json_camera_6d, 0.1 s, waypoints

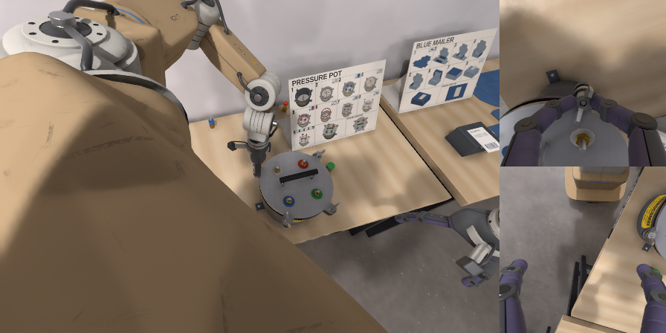R 369 163 433, 0 50 87, -57 -71 41, 126, tips 0 -74 146, 0 74 147. L 24 4 726, 1 50 87, -2 -87 50, 14, tips 0 16 146, 0 -14 146. Base. Head 55 60. Camera 800, 0 -50 -87
{"right": {"position": [0.369, 0.163, 0.433], "rotation": [-0.819, 0.498, -0.286, -0.574, -0.708, 0.411], "gripper": 0.126, "thumb": [0.000, -0.074, 0.146], "index": [0.000, 0.074, 0.147]}, "left": {"position": [0.024, 0.004, 0.726], "rotation": [-1.000, 0.023, -0.006, -0.023, -0.867, 0.498], "gripper": 0.014, "thumb": [0.000, 0.016, 0.146], "index": [0.000, -0.014, 0.146]}, "base": [0.000, 0.000, 0.000], "head": [0.959, 1.046]}

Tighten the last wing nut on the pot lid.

{"right": {"position": [0.369, 0.163, 0.433], "rotation": [-0.819, 0.498, -0.285, -0.574, -0.709, 0.410], "gripper": 0.126, "thumb": [0.000, -0.074, 0.146], "index": [0.000, 0.074, 0.147]}, "left": {"position": [0.024, 0.004, 0.726], "rotation": [-0.715, -0.606, 0.347, 0.699, -0.621, 0.355], "gripper": 0.000, "thumb": [0.000, 0.009, 0.142], "index": [0.000, -0.005, 0.143]}, "base": [0.000, 0.000, 0.000], "head": [0.954, 1.046]}
